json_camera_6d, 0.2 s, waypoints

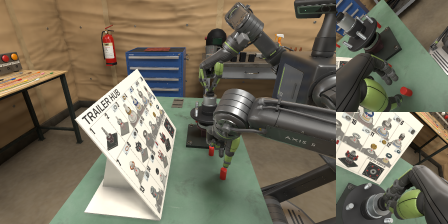R 150 -86 677, 3 90 43, -96 -9 27, 0, tips 15 41 124, 24 50 125, 6 50 125, -10 41 61, -21 40 55. L 160 129 528, 2 90 43, -15 43 -89, 26, tips 15 -26 124, 23 -67 125, 6 -67 125, -10 -40 66, -21 -39 60. Base. Camera 423, -2 -90 -43
{"right": {"position": [0.150, -0.086, 0.677], "rotation": [-0.285, 0.417, -0.863, -0.958, -0.094, 0.271], "gripper": 0.000, "thumb": [0.015, 0.041, 0.124], "index": [0.024, 0.050, 0.125], "middle": [0.006, 0.050, 0.125], "ring": [-0.010, 0.041, 0.061], "little": [-0.021, 0.040, 0.055]}, "left": {"position": [0.160, 0.129, 0.528], "rotation": [0.989, 0.043, -0.143, -0.148, 0.430, -0.891], "gripper": 0.026, "thumb": [0.015, -0.026, 0.124], "index": [0.023, -0.067, 0.125], "middle": [0.006, -0.067, 0.125], "ring": [-0.010, -0.040, 0.066], "little": [-0.021, -0.039, 0.060]}, "base": [0.000, 0.000, 0.000]}

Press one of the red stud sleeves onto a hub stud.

{"right": {"position": [0.150, -0.082, 0.678], "rotation": [-0.285, 0.417, -0.863, -0.958, -0.094, 0.271], "gripper": 0.001, "thumb": [0.015, 0.044, 0.123], "index": [0.023, 0.047, 0.125], "middle": [0.006, 0.048, 0.124], "ring": [-0.010, 0.041, 0.061], "little": [-0.021, 0.040, 0.055]}, "left": {"position": [0.161, 0.129, 0.529], "rotation": [0.989, 0.043, -0.143, -0.148, 0.429, -0.891], "gripper": 0.026, "thumb": [0.015, -0.026, 0.124], "index": [0.023, -0.067, 0.125], "middle": [0.006, -0.067, 0.125], "ring": [-0.010, -0.040, 0.066], "little": [-0.021, -0.039, 0.060]}, "base": [0.000, 0.000, 0.000]}
